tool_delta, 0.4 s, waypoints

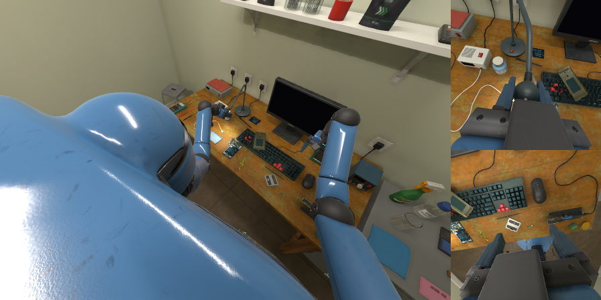R 405 576 380, 0 100 0, 70 0 -71, 94. L 12 651 757, 53 65 55, 70 3 -71, 42. Camera 851, 0 81 58, 100 0 0

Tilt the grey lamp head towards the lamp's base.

R500500500 L501496501515500518524
